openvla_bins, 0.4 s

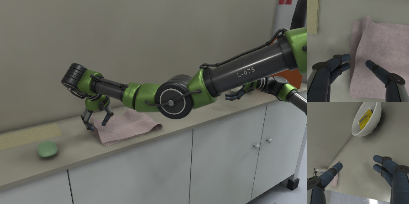R 359 -55 1148, -83 28 49, 55 61 58, 70, tips 0 -44 145, 12 43 147, -12 43 147. L -220 88 906, -15 80 58, 85 -20 49, 34, tips 0 26 145, 12 -25 147, -12 -25 147. Camera 436, -1 -94 -35

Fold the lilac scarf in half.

128 128 128 128 128 128 141 128 128 128 128 128 128 128 128 128 141 98 130 119 130 123 69 128 128 128 128 128 128 128 128 128
